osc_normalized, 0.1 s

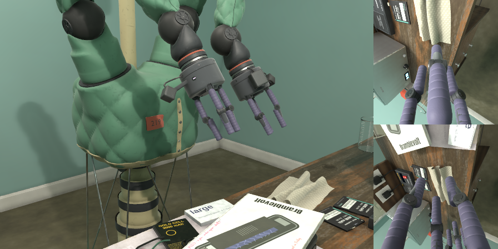R 552 -131 163, 54 12 -84, -73 -42 -53, 34. L 529 54 131, 53 15 -83, -65 -55 -52, 34. Camera 1071 -686 380, -73 63 -26, 65 76 0

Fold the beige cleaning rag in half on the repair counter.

[0.018, 0.086, -0.081, -0.091, -0.082, 0.142, 0.33, 0.014, 0.000, -0.056, 0.054, -0.037, -0.064, 0.33]
